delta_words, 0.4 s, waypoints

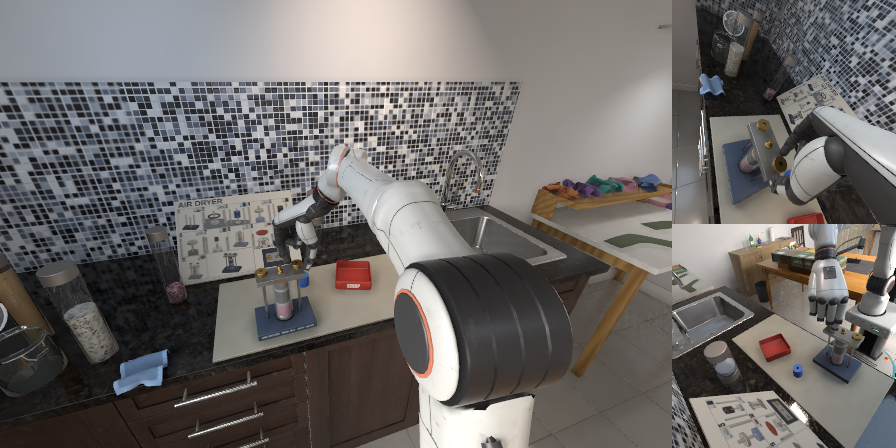R -103 421 603, 0 100 -2, -88 1 48, 21, tips 21 37 176, 22 97 178, 9 61 105, -14 57 93, -31 56 84. Camera 618, 0 46 89, 100 0 0

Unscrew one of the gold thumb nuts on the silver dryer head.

R up 1 tipaway 1 cw 28t500500500i499499500m500500500r500500500l501500501
